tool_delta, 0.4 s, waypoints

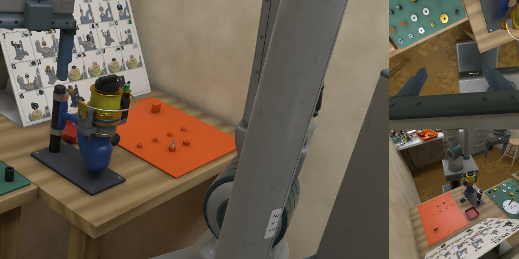R -191 303 748, 0 100 0, 83 0 55, 99. Camera 564, 8 42 90, 98 -19 0

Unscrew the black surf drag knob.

R537581500500500536484
